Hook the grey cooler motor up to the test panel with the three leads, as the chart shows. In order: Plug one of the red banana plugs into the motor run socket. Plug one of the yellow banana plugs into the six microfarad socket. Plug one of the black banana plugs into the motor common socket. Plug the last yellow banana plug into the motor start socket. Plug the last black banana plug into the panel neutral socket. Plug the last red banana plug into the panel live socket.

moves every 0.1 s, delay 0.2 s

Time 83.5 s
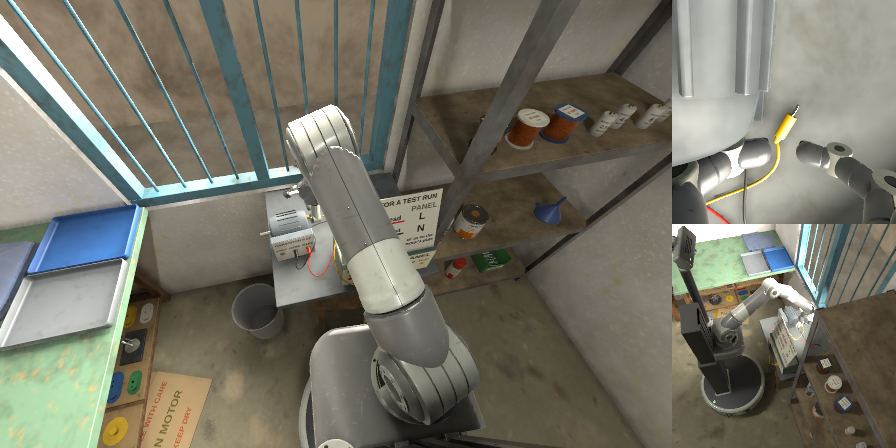C555 R471712415489599500464496593022t500476658i530625656m500521660r470625656e492575344

R499502500
R497505500500500501500
R497506500
R498504500501500501500
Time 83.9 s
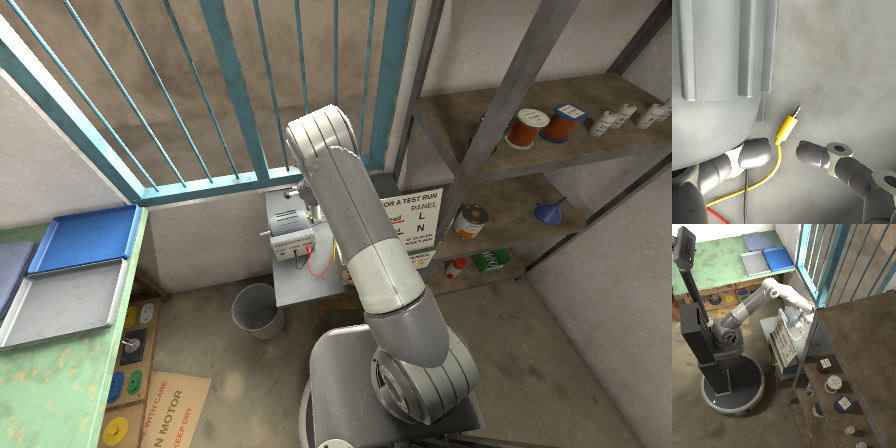C555 R471712414489599500464496593022t500476658i530625656m500521660r470625656e492576344

R498502500
R499502500
R500503500
R500504500
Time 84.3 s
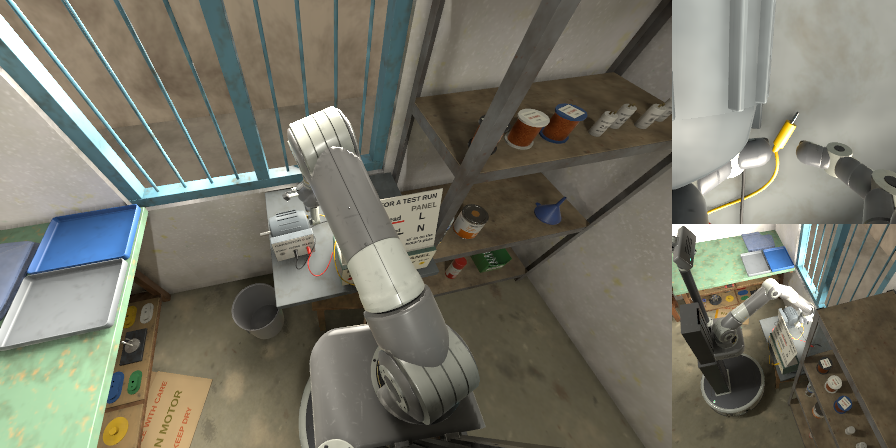C555 R470714414488599501464495593022t500476658i530625656m500521660r470625656e492576345

R500505500
R500505500
R500505500
R500505500
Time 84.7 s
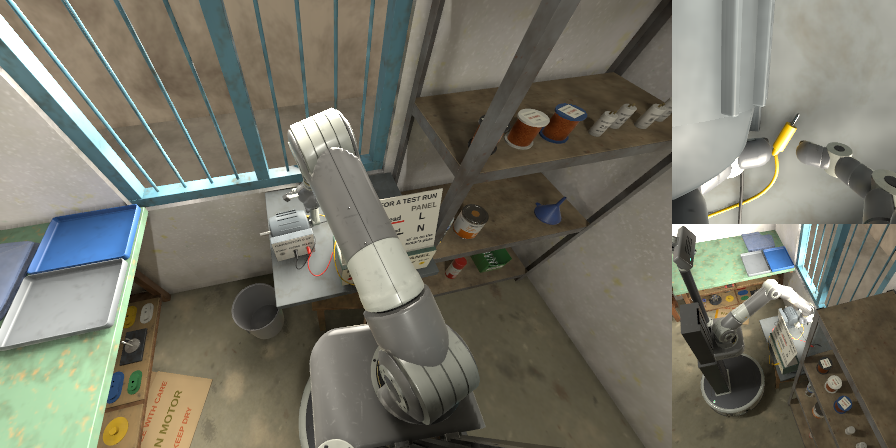C555 R470716415488599501464495593022t500476658i530625656m500521660r470625656e492578345

R499504500
R499504500
R500503499
R500500500
